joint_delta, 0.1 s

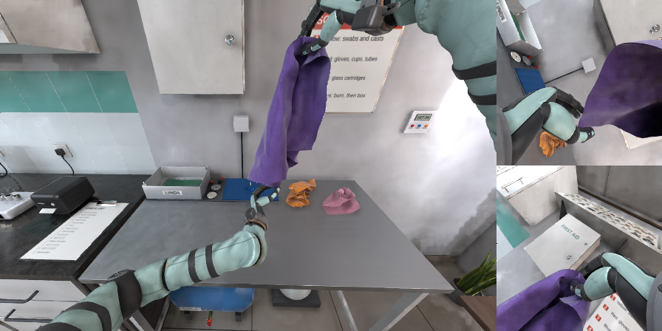R joints 96 58 -30 100 84 -79 61, 508 -100 636, 66 36 -66, 58 32 75, 0, tips 13 37 102, 17 49 105, 4 46 104. L joints 50 19 -58 101 120 70 -4, 539 -68 273, 56 -74 36, -83 -51 25, 28, tips 13 -19 105, 18 -60 105, 3 -59 105. Torso joints 333. Base. Head 1 27. Camera 109 1 599, 87 2 -50, 2 -100 0

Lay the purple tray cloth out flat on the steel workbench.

R500500500500500500500501t501510496i500490496m500498499 L516488504479510495500501t500500500m500500500 B500500500 E501500
